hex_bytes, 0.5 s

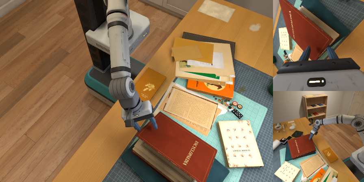R 42 778 276, 40 87 -30, -92 38 -13, 56. Camera 937, 0 87 49, 100 0 0

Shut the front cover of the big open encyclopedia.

8529A2A107F97FDCCD760
